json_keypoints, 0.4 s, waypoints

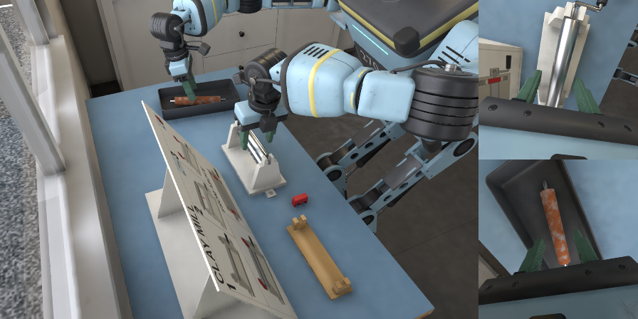R 622 -184 55, -23 6 -97, 26 97 -1, 50. L 526 138 103, 2 -15 -99, -99 -12 0, 56. Camera 758 748 680, -21 -68 -70, -96 29 0
{"right": {"points": [649.7, -190.2, 171.3, 612.5, -217.5, 55.1, 630.9, -149.5, 54.6]}, "left": {"points": [523.8, 156.0, 221.3, 488.4, 133.8, 102.5, 564.3, 142.6, 102.8]}}

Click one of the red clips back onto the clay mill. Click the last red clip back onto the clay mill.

{"right": {"points": [604.3, -169.5, 189.2, 561.1, -184.5, 72.9, 597.7, -124.4, 72.8]}, "left": {"points": [507.2, 191.1, 241.1, 471.8, 168.9, 122.3, 547.7, 177.7, 122.6]}}
